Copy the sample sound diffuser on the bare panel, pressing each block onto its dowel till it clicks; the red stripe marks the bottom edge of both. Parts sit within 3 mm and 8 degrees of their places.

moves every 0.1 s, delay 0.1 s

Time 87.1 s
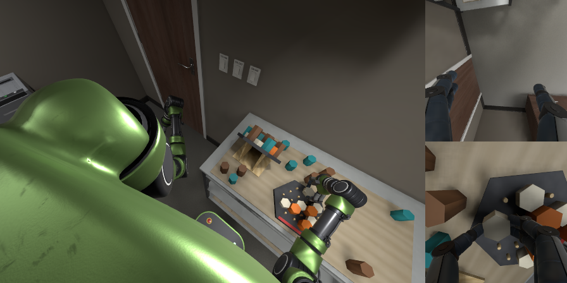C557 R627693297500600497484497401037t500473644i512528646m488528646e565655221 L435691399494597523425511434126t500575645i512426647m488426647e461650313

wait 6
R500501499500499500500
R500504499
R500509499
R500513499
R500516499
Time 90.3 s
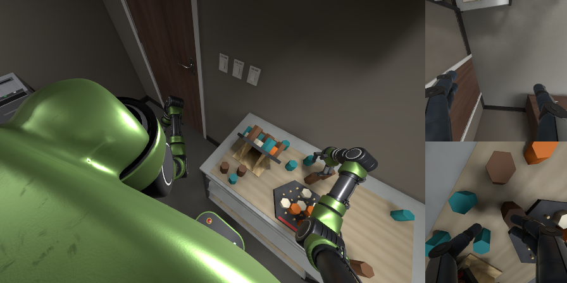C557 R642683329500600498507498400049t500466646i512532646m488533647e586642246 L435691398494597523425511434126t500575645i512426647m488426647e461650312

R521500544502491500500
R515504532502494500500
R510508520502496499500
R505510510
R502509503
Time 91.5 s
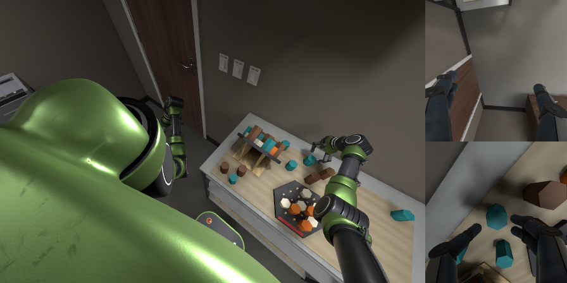C557 R649686346500600500518500402049t500466646i512532646m488533647e597625261 L435691398494597523425511434126t500575645i512426647m488426647e461650312

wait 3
R499506498t500497500i500504500m500503500
R498513498
R498519497i500503500m500503500
R499520498
R500517498
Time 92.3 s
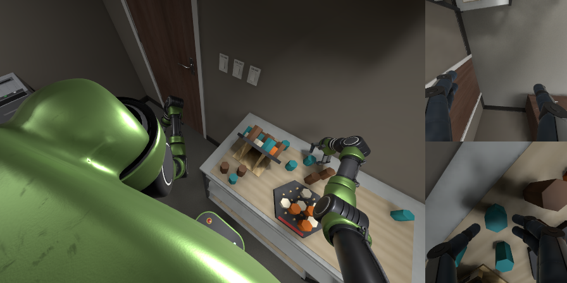C557 R649689345500600500518500402054t500464646i512535646m488535647e597625261 L435691398494597523425511434126t500575645i512426647m488426647e461650312

R500511498
R500506498
R500502498500500500500
hold
hold
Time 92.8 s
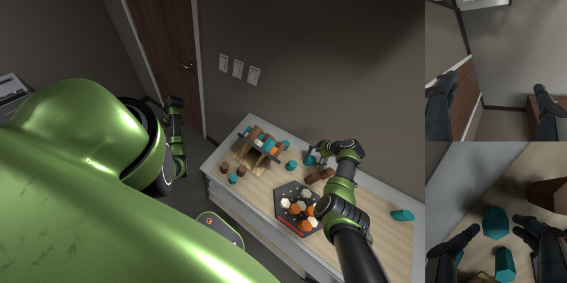C557 R649695345500600500518500402055t500463645i512536646m488536647e597624262 L434691398494597523425511434126t500575645i512426647m488426647e461650312

hold
Rt500504500i500496500m500496500
R500500499t500505500i500495500m500495500
Rt500505500i500495500m500495500
Rt500505500i500495500m500495500
Rt500505500i500495500m500495500
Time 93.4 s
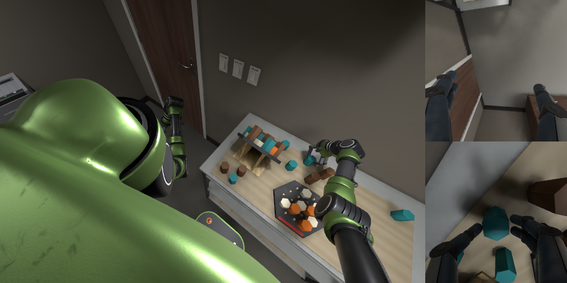C557 R649695345500600500518500402047t500468646i512532647m488532647e598624262 L435691398494597523425511434126t500575645i512426647m488426647e461650312

R499497498t500505500i500495500m500495500
R499489497t500500499i500499500m500499500
R498480494500501500500t500511497i500492498m500492498
R496468488500502500500t500522492i500484495m500484495
R492460479500503500500t500529489i500478493m500477493
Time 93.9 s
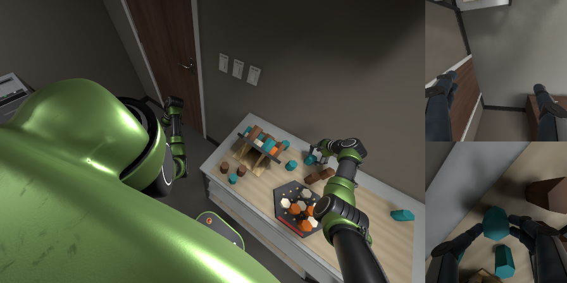C557 R649692345500600500518500402040t500471645i512528647m488528647e597625261 L434691398494597523425511434126t500575645i512426647m488426647e461650312

R489452472500504500500i500478493
R486450465499506500500i500477493m500477493
R482459456499507501500
R479472447499509501500
R476485440499509501500
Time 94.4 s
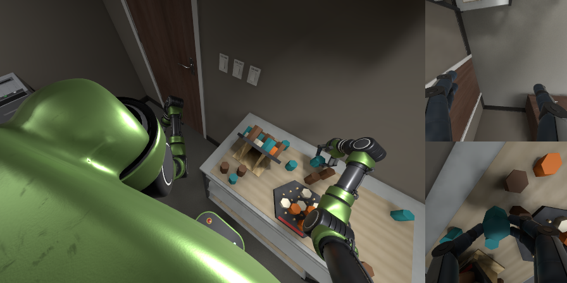C557 R644674333501600500511500401037t500473644i512528646m488528646e591636252 L435691398494597523425511434126t500575645i512426647m488426647e461650312

R475493437498510500500
R474498435498510500500
R474500435498510501500
R474502435498510501500
R475504436498510501500
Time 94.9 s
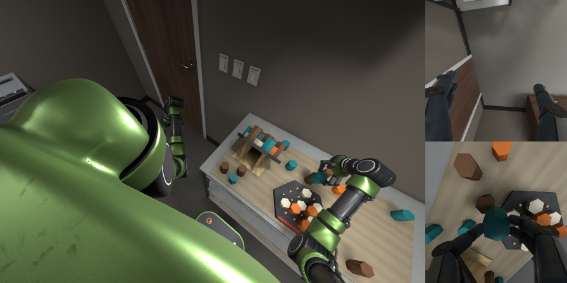C557 R634671308500600499497499400037t500473644i512528646m488528646e579649236 L435691398494597523425511434126t500575645i512426647m488426647e461650312

R477505443498509501500
R481507452499508501500
R486509465
R491512476499504500500
R495512487
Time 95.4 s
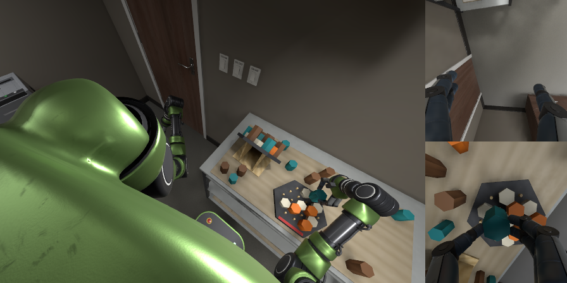C557 R626674288499600498486498401037t500473644i512528646m488528646e567655221 L435691399494597523425511434126t500575645i512426647m488426647e461650313

R498510493
R499506497
hold
hold
hold
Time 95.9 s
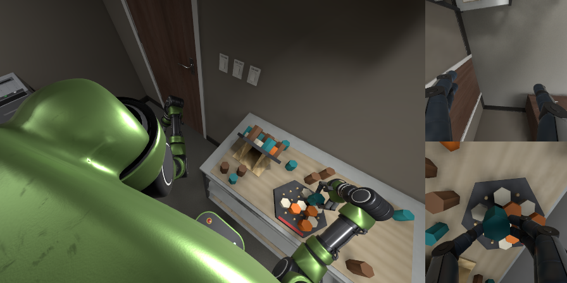C557 R625677286500600497485497401037t500473644i512528646m488528646e564656218 L435691399494597523425511434126t500575645i512426647m488426647e461650313

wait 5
R501501499
R501503500500500501500
R501508500
R500513499
R499518498
R499520497
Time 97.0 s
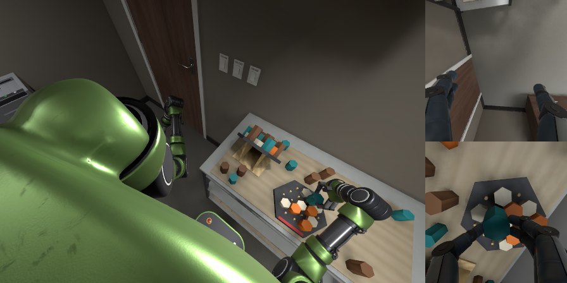C557 R625679286499600497485496401037t500473644i512528646m488528646e564656218 L435691399494597523425511434126t500575645i512426647m488426647e461650313

R499515497
R500508498
hold
hold
hold
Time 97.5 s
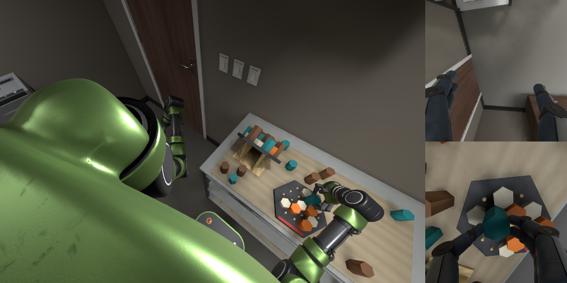C557 R625685286499600497485497401037t500473644i512528646m488528646e562656216 L435691399494597523425511434126t500575645i512426647m488426647e461650313

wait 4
R500500500
hold
hold
R500499499
hold
hold
R500500499
R500502499
R500507499t500526491i500476492m500476492
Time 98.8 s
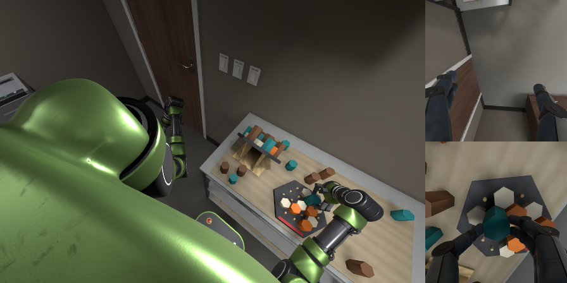C557 R625685286499600497485497401037t500473644i512528646m488528646e562656216 L435691399494597523425511434126t500575645i512426647m488426647e461650313

R500512499
R500516498
R500517498
R500513498
hold
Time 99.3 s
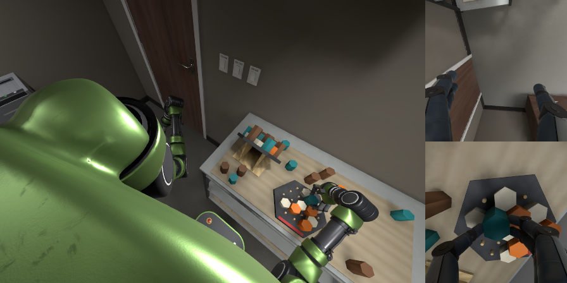C557 R625689286499600497485496401037t500473644i512528646m488528646e561656215 L435691399494597523425511434126t500575645i512426647m488426647e461650313

hold
R500503499
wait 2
R500501499t500513497i500488497m500488497
R500498499t500499500i500499500m500499500
R500489499500499500500t500499500i500501500m500501500
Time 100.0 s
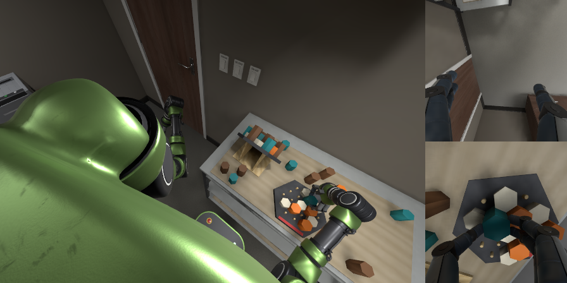C557 R625691287499600497485497401038t500473644i512528646m488528646e561657215 L435691399494597523425511435126t500575645i512426647m488426647e461650313

R503479502t500498500i500502500m500502500
R512474511501495500500t500497500i500503500m500503500
R524475522501490500500t500493500i500506500m500506500
R537482534501485500500
R546487543501482500500t500495501i500504500
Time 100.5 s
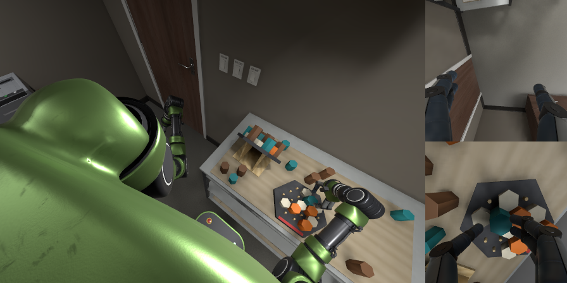C557 R628684289499600497489497401047t500468645i512532646m488532647e565656219 L435691399494597523425511434126t500575645i512426647m488426647e461650313

R551491547501480500500
R552492549501479500500
R552491549502479500500
R551491548502479500500
R546492543503481500500
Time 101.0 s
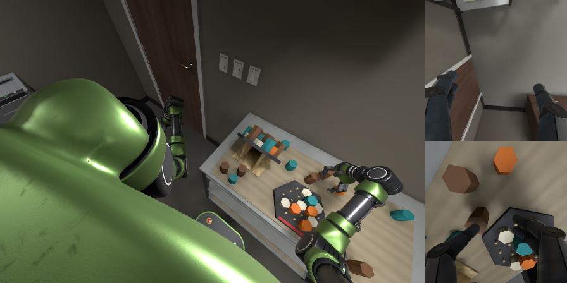C557 R648681308499600498517498401056t500463646i512536646m488536647e587645237 L435691399494597523425511435126t500575645i512426647m488426647e461650312

R538495536502484499500
R528500526502488499500
R519505517501492499500
R510508509
R505508504501498500500
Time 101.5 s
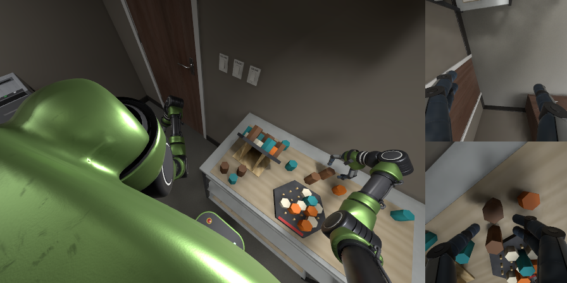C557 R662680322500600499537499407056t500463646i512536646m488536647e603629250 L434691398494597523425511434126t500575645i512426647m488426647e460650312

hold
R500503499
hold
hold
hold
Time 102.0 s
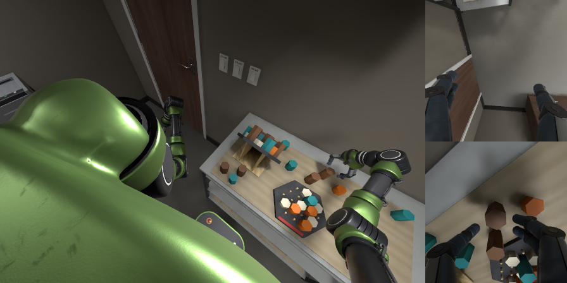C557 R664682324500600500539500408056t500463646i512536646m488536647e605627251 L434691398494597523425511434126t500575645i512426647m488426647e461650312

hold
R500506499
R500513500
R500519500
R499520500
R499517499
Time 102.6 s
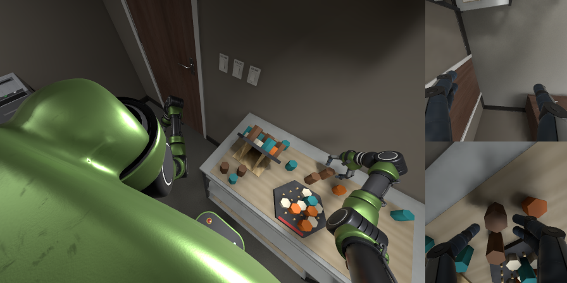C557 R664685324499600500539500408056t500463646i512536646m488536647e605626252 L434691398494597523425511434126t500575645i512426647m488426647e461650312

R499512498
hold
hold
R500500499
hold
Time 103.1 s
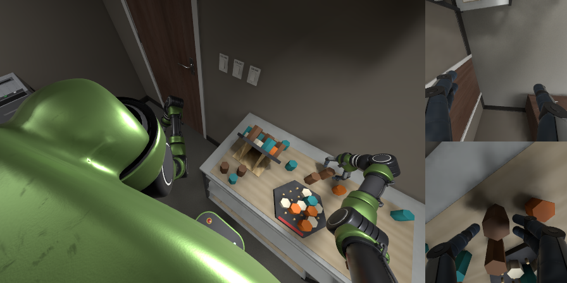C557 R664690324499600500539500408056t500463646i512536646m488536647e605626252 L434691398494597523425511434126t500575645i512426647m488426647e460650312

hold
hold
Rt500505500i500495500m500495500
R499500498
Rt500505500i500495500m500495500
R499501498t500505500i500495500m500495500
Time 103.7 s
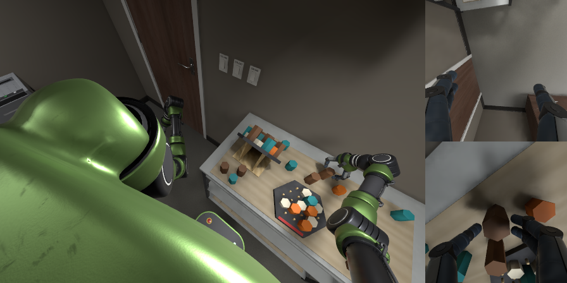C557 R664690324500600500539500408049t500466646i512533647m488533647e605626252 L434691398494597523425511434126t500575645i512426647m488426647e460650312

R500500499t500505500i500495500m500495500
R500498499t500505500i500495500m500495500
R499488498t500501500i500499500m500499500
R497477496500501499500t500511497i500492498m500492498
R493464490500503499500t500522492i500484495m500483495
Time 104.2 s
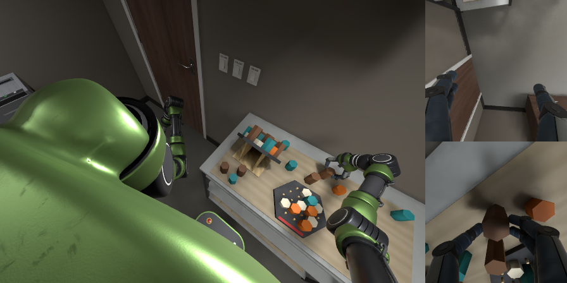C557 R664689324500600500539500408041t500470646i512529647m488529647e605626252 L434691398494597523425511434126t500575645i512426647m488426647e460650312

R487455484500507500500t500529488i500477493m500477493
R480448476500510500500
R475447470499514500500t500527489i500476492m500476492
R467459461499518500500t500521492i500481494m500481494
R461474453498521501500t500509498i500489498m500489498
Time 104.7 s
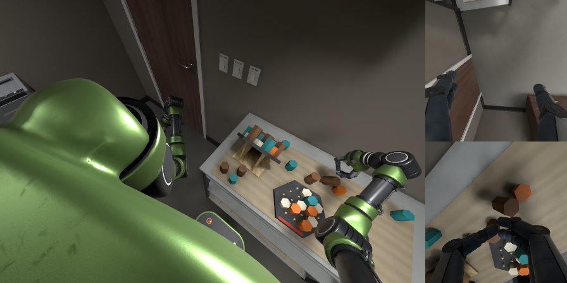C557 R659673318501600500530500405000t500495636i512510641m488510641e598635246 L434691398494597523425511434126t500575645i512426647m488426647e460650312

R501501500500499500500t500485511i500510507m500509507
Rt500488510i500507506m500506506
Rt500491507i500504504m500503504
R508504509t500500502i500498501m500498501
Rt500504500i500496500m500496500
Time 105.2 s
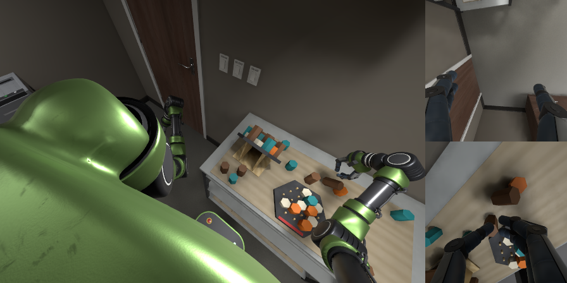C557 R656669315501600500525499403007t500488645i512512646m488512646e596637245 L435691399494597523425511435126t500575645i512426647m488426647e461650313

Rt500504500i500496500m500495500
Rt500499500i500501500m500501500
R500500497501502501500t500488500i500511500m500512500
R500502496503503503500t500479500i500520500m500521500
R501503494504505505500t500475500i500525500m500524500
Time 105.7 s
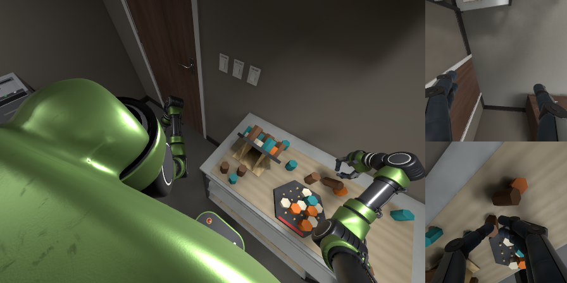C557 R657669315501600500525500403012t500485645i512514646m488514646e597637245 L435691399494597523425511434126t500575645i512426647m488426647e461650313

R500504491506507507500i500518500m500519500
R500504489507509509500m500511500
R500504487509510511500
R502504487509511511500
R503504487509512512500
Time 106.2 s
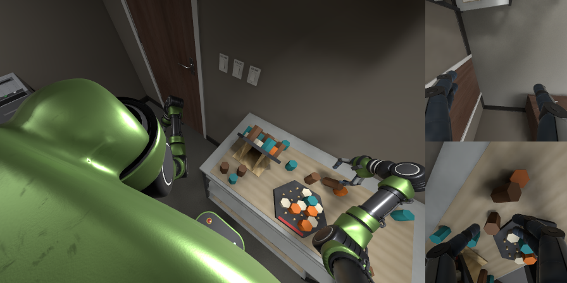C557 R656671312491599508515510402055t500463645i512535646m488535647e597639240 L435691398494597523425511435126t500575645i512426647m488426647e461650312

R504504487509512512500
R506503486509512512500
R507503486509513512500
R508503486509513512500
R510504486509513511500
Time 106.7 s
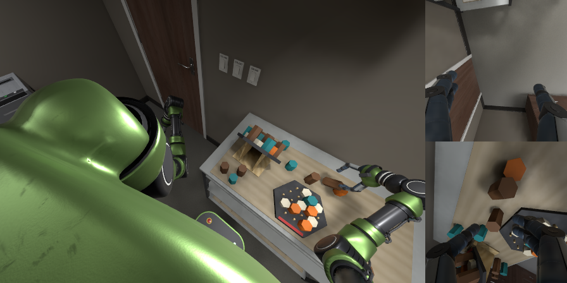C557 R658673307477594525494524403055t500463645i512536646m488536647e597641234 L435691398494597523425511434126t500575645i512426647m488426647e461650312

R512504486509513511500
R514504486509514511500
R515505485509514511500
R517505484508514511500
R519506483508515511500
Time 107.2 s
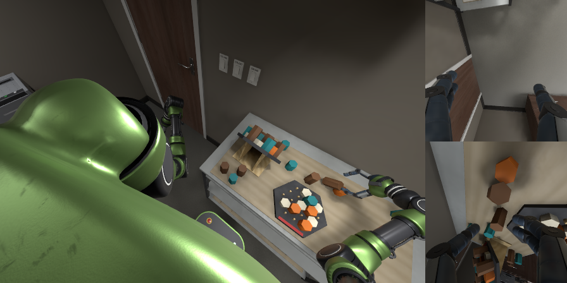C557 R663674303469586541471533410055t500463645i512536646m488536647e597642228 L435691399494597523425511434126t500575645i512426647m488426647e461650313

R521507483507515510500
R523509483506515510500
R522510484505514509500
R519511487504512507500
R512512493503509505500
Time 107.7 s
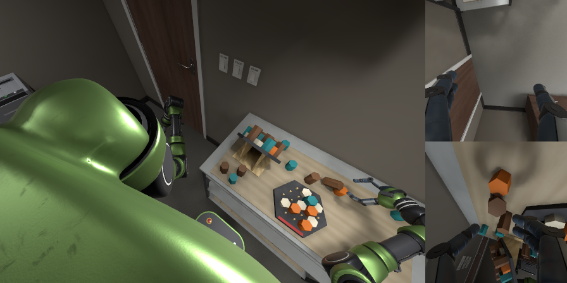C557 R672678297467577555449535421055t500463645i512536646m488536647e600642224 L435691399494597523425511435126t500575645i512426647m488426647e461650313

R505512499502506503500
R500511503
R498509504
R498506503
R498503502
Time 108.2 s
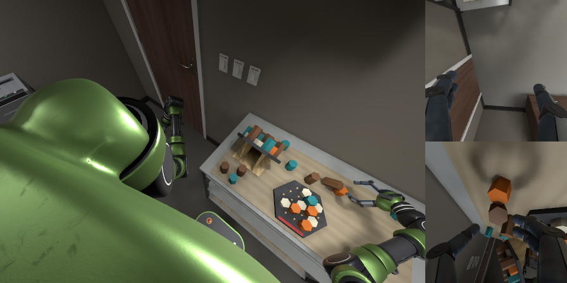C557 R674682297468574559443534426055t500463645i512536646m488536647e600642223 L435691399494597523425511434126t500575645i512426647m488426647e461650313

hold
hold
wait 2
R496502500500501500500
R493506501499502499500
R490512506
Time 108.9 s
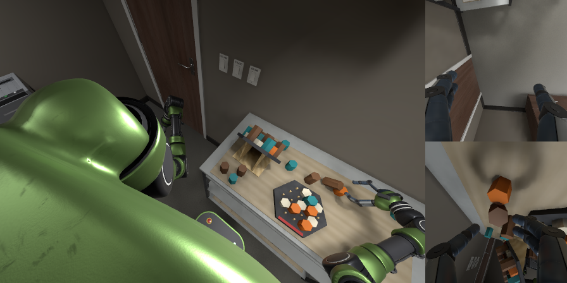C557 R674683297468574559443534426055t500463645i512536646m488536647e600642223 L435691399494597523425511434126t500575645i512426647m488426647e461650313

R490515510
R491516513
R492516512
R493514510
R495511508
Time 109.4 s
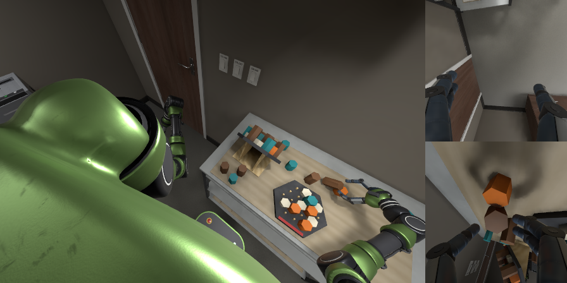C557 R670689301469575559442534426055t500463645i512536646m488536647e597644224 L435691399494597523425511434126t500575645i512426647m488426647e461650313

hold
R498503502
hold
hold
hold
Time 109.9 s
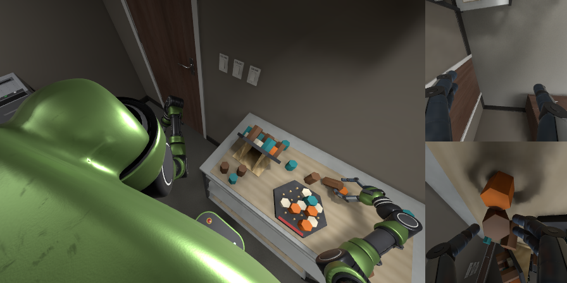C557 R669692304469575559442534426055t500463645i512536646m488536647e596644225 L435691399494597523425511434126t500575645i512426647m488426647e461650313

Rt500504500i500496500m500496500
Rt500505500i500495500m500495500
Rt500505500m500495500
Rt500505500i500495500m500495500
Rt500505500i500495500m500495500
Rt500505500i500495500m500495500
